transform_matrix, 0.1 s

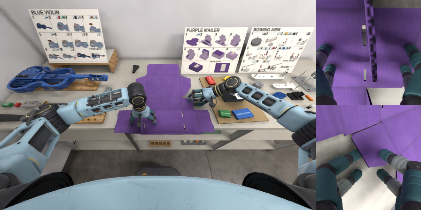R 520 -211 24, 12 70 -71, 12 70 71, 26, tips 19 -17 131, 19 24 131, -19 22 131, -19 -18 130. L 389 81 14, 0 0 -100, -1 100 0, 112, tips 19 64 131, 19 -65 130, -19 -65 131, -19 64 131. Base. Head 0 55. Camera 122 0 541, 57 0 -82, 0 -100 0
right matrix: -0.986 0.116 0.124 0.520 0.170 0.698 0.696 -0.211 -0.006 0.707 -0.707 0.024; gripper: 0.026; thumb: 0.019 -0.017 0.131; index: 0.019 0.024 0.131; middle: -0.019 0.022 0.131; ring: -0.019 -0.018 0.130
left matrix: -1.000 -0.005 0.005 0.389 -0.005 1.000 0.001 0.081 -0.005 0.001 -1.000 0.014; gripper: 0.112; thumb: 0.019 0.064 0.131; index: 0.019 -0.065 0.130; middle: -0.019 -0.065 0.131; ring: -0.019 0.064 0.131
base: 0.000 0.000 0.000
head: 0.001 0.959

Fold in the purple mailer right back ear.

right matrix: -0.996 0.067 0.067 0.486 0.095 0.704 0.704 -0.203 0.000 0.707 -0.707 0.032; gripper: 0.023; thumb: 0.019 -0.012 0.131; index: 0.019 0.026 0.131; middle: -0.019 0.016 0.131; ring: -0.019 -0.016 0.131
left matrix: -1.000 -0.005 0.001 0.389 -0.005 1.000 -0.003 0.080 -0.001 -0.003 -1.000 0.003; gripper: 0.098; thumb: 0.019 0.059 0.133; index: 0.019 -0.063 0.131; middle: -0.019 -0.062 0.132; ring: -0.019 0.057 0.133
